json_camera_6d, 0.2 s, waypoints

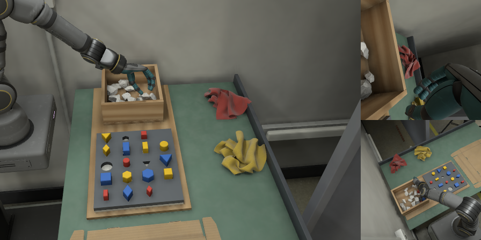R -119 -104 1203, 34 85 39, 83 -47 29, 21, tips 13 23 105, 18 56 105, 3 56 105. Base. Camera 897, 5 -74 -67
{"arm": {"position": [-0.119, -0.104, 1.203], "rotation": [-0.435, -0.225, 0.872, 0.833, -0.468, 0.295], "gripper": 0.021, "thumb": [0.013, 0.023, 0.105], "index": [0.018, 0.056, 0.105], "middle": [0.003, 0.056, 0.105]}, "base": [0.000, 0.000, 0.000]}

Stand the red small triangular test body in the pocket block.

{"arm": {"position": [-0.153, -0.113, 1.227], "rotation": [-0.535, -0.069, 0.842, 0.744, -0.510, 0.431], "gripper": 0.021, "thumb": [0.012, 0.023, 0.104], "index": [0.018, 0.056, 0.105], "middle": [0.003, 0.056, 0.105]}, "base": [0.000, 0.000, 0.000]}
